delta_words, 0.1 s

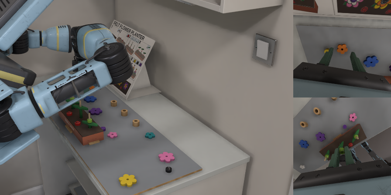R -219 604 1304, 0 100 0, 16 0 -99, 17. L -261 734 1676, 0 100 0, 34 0 -94, 54. Base. Camera 784, 1 44 90, 100 -1 0

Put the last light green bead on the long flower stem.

R left 21 down 4 away 7 ccw 1 close 5 L right 0 B500500500
